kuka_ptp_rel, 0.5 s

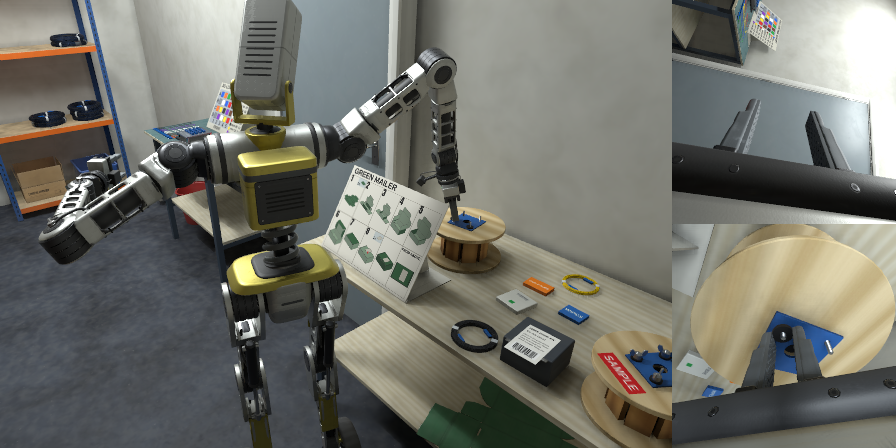R joints 18 134 -94 120 89 -20 111, 34 -582 947, -11 -21 -97, 89 -45 0, 20. L joints -52 57 47 120 -26 20 5, 419 394 1129, 91 -41 0, 0 0 100, 50. Torso joints 478. Base. Camera -1119 223 1620, 84 -29 -46, -34 -94 -2

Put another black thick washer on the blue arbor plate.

R: PTP_REL {A1 -0.32, A2 -1.48, A3 -0.37, A4 -0.44, A5 -2.96, A6 0.64, A7 3.12}
R: GRIP(0.0)
